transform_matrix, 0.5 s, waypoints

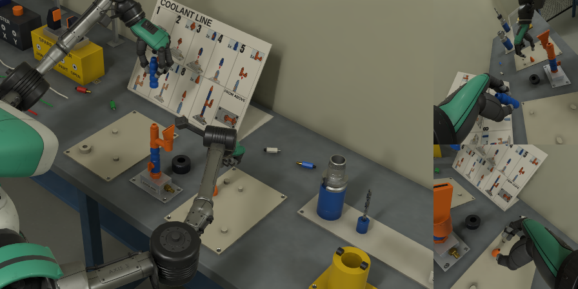R 648 93 90, -12 17 -98, 81 59 0, 40, tips 15 19 124, 24 75 125, 6 74 125, -10 40 66, -22 39 59. L 623 377 224, 0 0 -100, -61 79 0, 16, tips 15 -31 124, 24 -61 125, 6 -62 125, -10 -43 56, -22 -42 51. Camera -70 -1083 1249, 41 67 -62, 86 -50 3
right matrix: -0.573 0.811 -0.119 0.648 0.792 0.586 0.171 0.093 0.208 0.003 -0.978 0.090; gripper: 0.040; thumb: 0.015 0.019 0.124; index: 0.024 0.075 0.125; middle: 0.006 0.074 0.125; ring: -0.010 0.040 0.066; little: -0.022 0.039 0.059
left matrix: -0.795 -0.607 -0.002 0.623 -0.607 0.795 -0.004 0.377 0.004 -0.002 -1.000 0.224; gripper: 0.016; thumb: 0.015 -0.031 0.124; index: 0.024 -0.061 0.125; middle: 0.006 -0.062 0.125; ring: -0.010 -0.043 0.056; little: -0.022 -0.042 0.051

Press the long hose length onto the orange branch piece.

right matrix: -0.573 0.811 -0.119 0.648 0.792 0.585 0.171 0.093 0.208 0.003 -0.978 0.090; thumb: 0.015 0.018 0.124; middle: 0.006 0.075 0.125; ring: -0.010 0.041 0.066; little: -0.021 0.040 0.059
left matrix: -0.763 -0.647 -0.003 0.596 -0.647 0.763 0.001 0.320 0.001 0.003 -1.000 0.281; gripper: 0.001; thumb: 0.017 -0.046 0.119; index: 0.022 -0.052 0.122; middle: 0.005 -0.055 0.122; little: -0.021 -0.042 0.051
